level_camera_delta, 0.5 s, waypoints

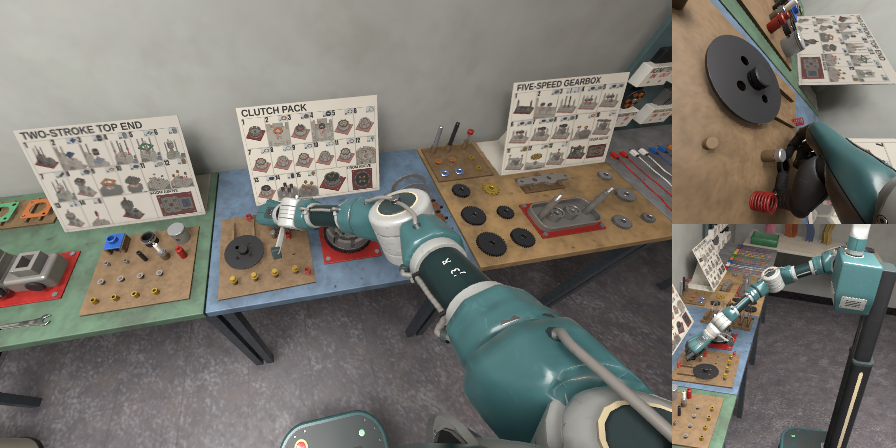R -184 718 535, 11 90 41, -95 -3 32, 11, tips 17 28 106, 18 65 107, 6 44 72, -10 40 63, -21 40 57. Base. Head -11 53. Camera 1524, 0 80 60, 100 0 0

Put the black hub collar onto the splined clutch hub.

R500488500500500500489t500502500i501496499m500500494r500501495l500501496 B500500500
